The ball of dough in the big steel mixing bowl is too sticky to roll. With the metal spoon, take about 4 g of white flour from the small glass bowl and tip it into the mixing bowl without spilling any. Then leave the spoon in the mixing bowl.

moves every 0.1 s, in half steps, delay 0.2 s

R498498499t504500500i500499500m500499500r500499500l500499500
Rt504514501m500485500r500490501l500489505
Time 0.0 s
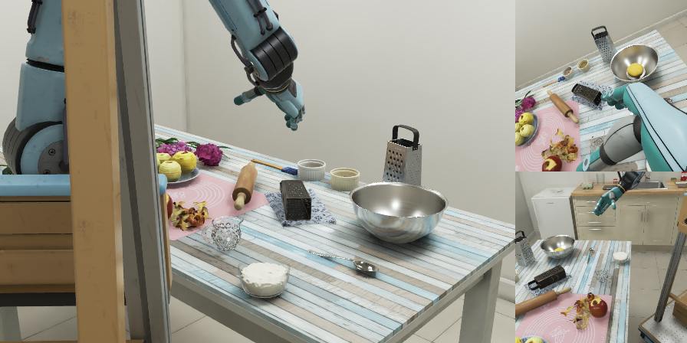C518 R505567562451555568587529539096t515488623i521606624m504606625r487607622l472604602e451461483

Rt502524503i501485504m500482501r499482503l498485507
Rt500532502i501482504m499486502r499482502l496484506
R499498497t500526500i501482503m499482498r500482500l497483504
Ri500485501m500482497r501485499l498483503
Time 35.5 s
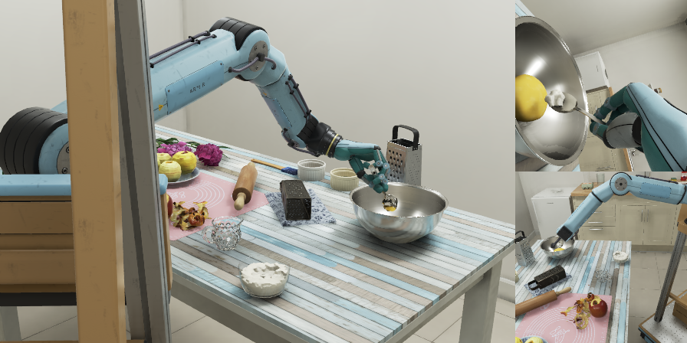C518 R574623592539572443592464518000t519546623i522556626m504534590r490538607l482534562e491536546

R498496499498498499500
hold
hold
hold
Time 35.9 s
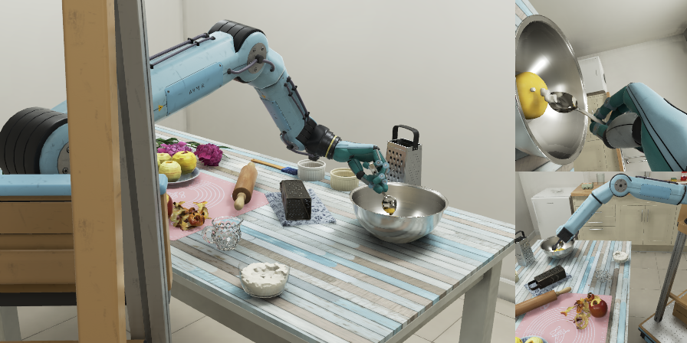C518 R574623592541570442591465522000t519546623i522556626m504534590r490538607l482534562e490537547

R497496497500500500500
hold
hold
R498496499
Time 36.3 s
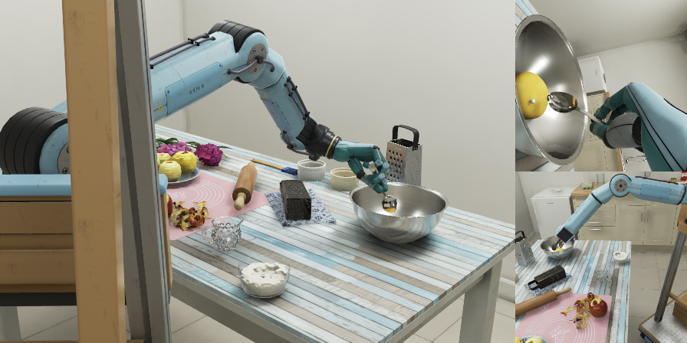C518 R574623592541570442591465522000t519546623i522556626m504534590r490538607l482534562e490537547

hold
hold
hold
hold
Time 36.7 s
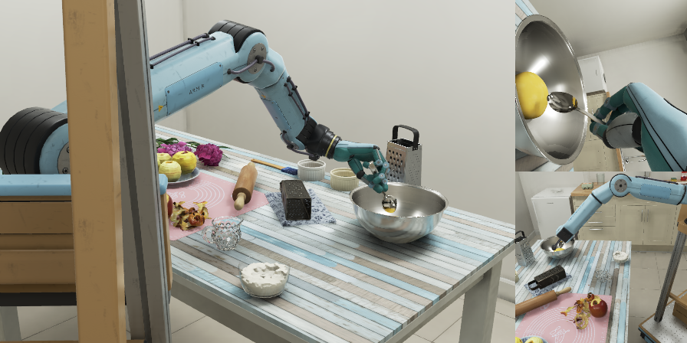C518 R574623592541570442591465522000t519546623i522556626m504534590r490538607l482534562e490537547

hold
hold
R499498497506504502500
R501500496511510504500
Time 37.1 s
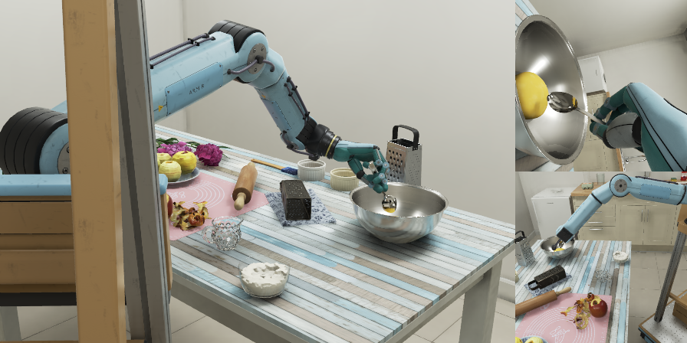C518 R574623592541570442591465522000t519546623i522556626m504534590r490538607l482534562e490537547

R504502495521518506500
R504506495529526508500
R506506496533530508500
R507508494534532510500
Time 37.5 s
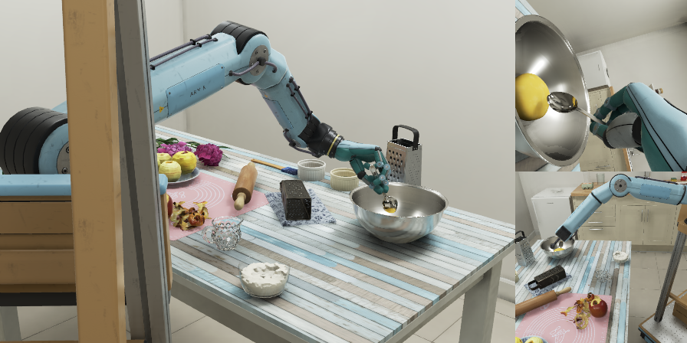C518 R575623592536575445593466513000t519546623i522556626m504534590r490538607l482534562e491538546

R506508496536532511500
R504508495536532511500
R503508497537532509500
R503508497537532509500
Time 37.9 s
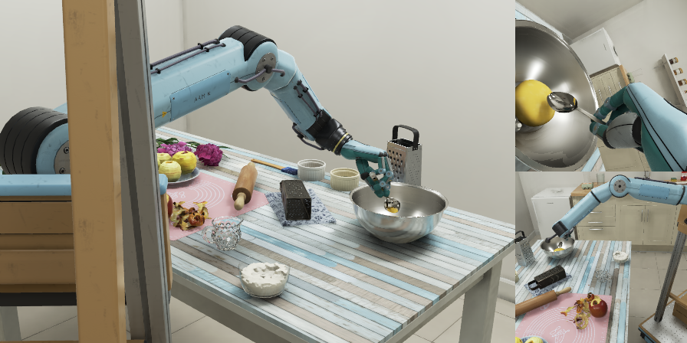C518 R575626592520588457595472487000t519546623i522556626m504534590r490538607l482534562e496540543

R503508497537532509500
R503510499538532512500
R503510499538532512500
R502510501536532511500
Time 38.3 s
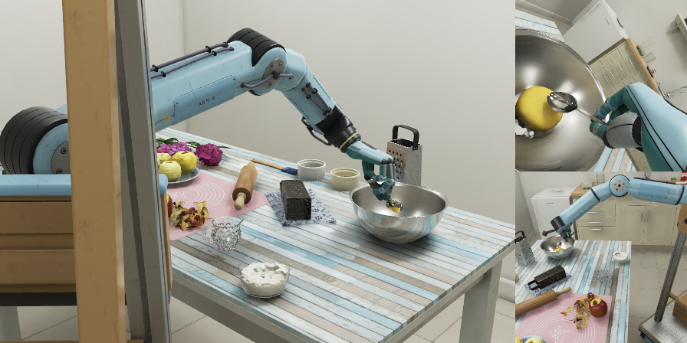C518 R576628593510595472593481468000t519546623i522556626m504534590r490538607l482534562e499541541

R502510501536532511500
R502510501536532511500
R501510503536532511500
R501510503537532509500
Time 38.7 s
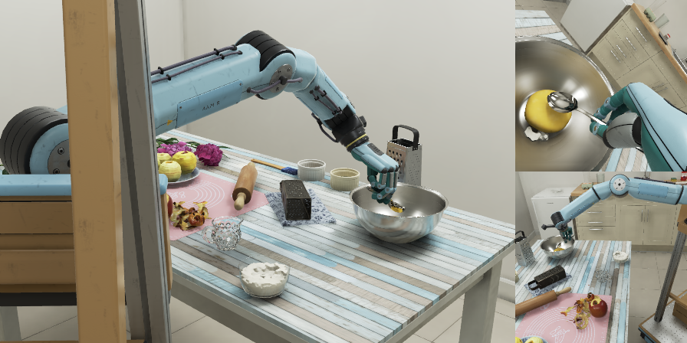C518 R576631594500600492586496449000t519546623i522556626m504534590r490538607l482534562e502542537

R501510504535530509500
R501512503532528505500
R497516503522516497500
R496522501510506489500
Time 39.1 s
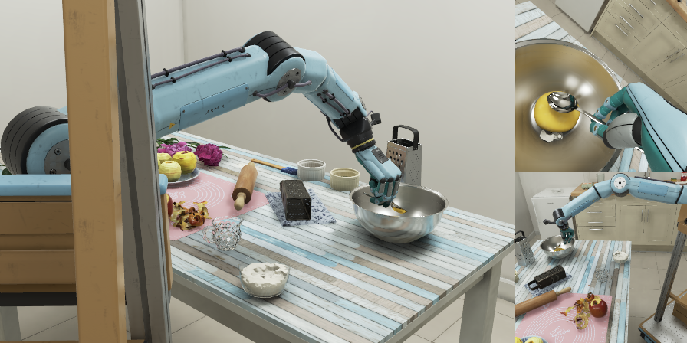C518 R576633595495599512575512435000t519546623i522556626m504534590r490538607l482534562e506542532

R494522500502496484500
R494520498497494484500
hold
R497504497498498495500
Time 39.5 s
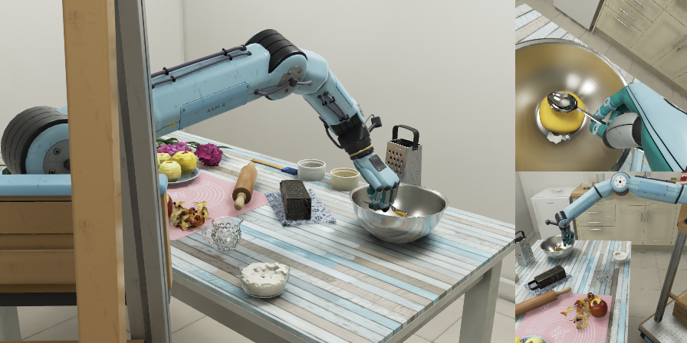C518 R576637596502598519574511433000t519546623i522556626m504534590r490538607l482534562e507540531

hold
hold
hold
Rt502490501i500506500m502498493r498507506
